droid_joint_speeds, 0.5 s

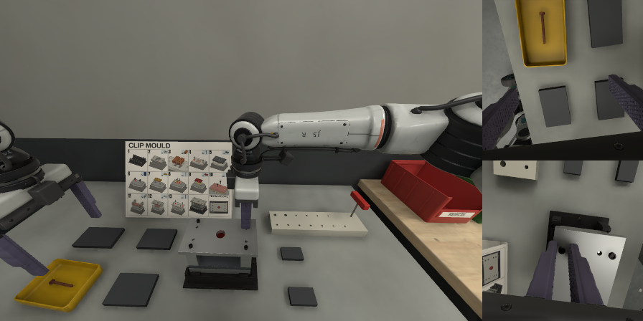R joints 109 13 -103 88 -71 82 -15, 454 -17 157, 0 0 -100, -100 5 0, 17. L joints 103 77 -90 109 -83 101 -60, 394 397 177, 0 0 -100, 100 -4 0, 128. Torso joints 393. Base. Camera 160 -1 526, 86 -1 -51, -1 -100 0

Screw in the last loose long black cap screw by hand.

[-0.13, 0.02, 0.17, 0.01, -0.14, 0.13, -2.01, 0.87, 0.00, 0.00, 0.00, 0.00, 0.00, 0.00, 0.00, 0.00, 0.001, 0.000, 0.000, 0.000]
